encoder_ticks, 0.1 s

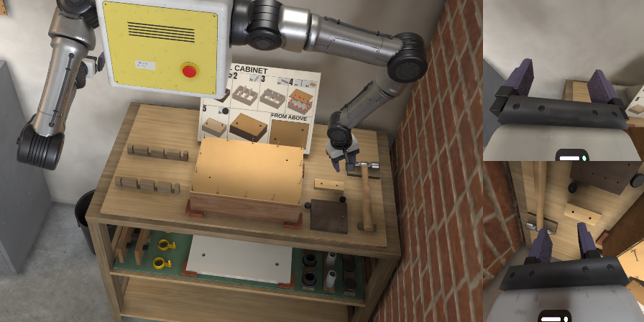R joints 25 85 -105 111 9 -41 59, 115 -537 174, 6 -26 -96, -40 88 -26, 45. L joints -54 7 19 141 36 -12 158, 249 342 392, 97 5 -22, 3 -100 -8, 94. Torso joints 609. Base. Camera -1106 -267 1416, 69 4 -73, 11 -99 5
2327,3011,848,3306,2150,1578,2718,45,1435,2124,2261,3650,2457,1909,3842,94,609,0,0,2048

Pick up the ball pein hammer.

2332,3010,865,3279,2199,1578,2771,50,1435,2124,2261,3650,2457,1909,3842,94,609,0,0,2048
